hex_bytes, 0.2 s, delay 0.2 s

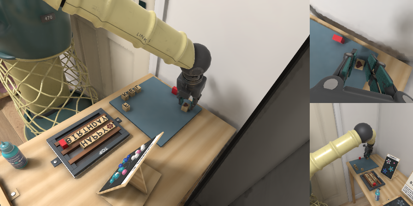R 176 486 503, 18 94 29, 85 0 -53, 33. Camera 536, 7 71 70, 99 -10 0

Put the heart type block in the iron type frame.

7FF8027F9800800800DB7
